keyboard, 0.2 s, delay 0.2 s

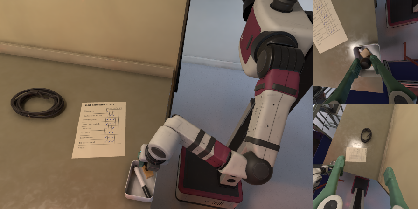R -56 174 704, -51 86 -2, 12 9 99, 100. L 9 694 348, -18 96 21, 98 20 -5, 24. Camera 812, 4 75 66, 100 -6 0

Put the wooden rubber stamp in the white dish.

L> f14 x8
